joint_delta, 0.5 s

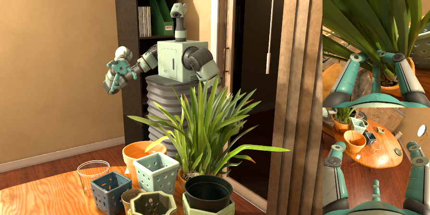R joints 54 19 -40 140 79 -98 148, 428 58 1133, 46 80 -37, 87 -50 1, 142, tips 0 -82 147, 71 41 147, -71 41 147. L joints -24 16 46 115 11 -14 113, 336 635 949, 80 59 8, 59 -80 0, 0, tips 0 7 145, 6 -2 145, -4 -2 146. Torso joints 380. Camera 936 1421 1398, -46 -84 -28, -87 49 -3

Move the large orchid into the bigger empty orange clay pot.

R500501501501501500500500 L529473511468446639449529t500478486i473515477m528516475
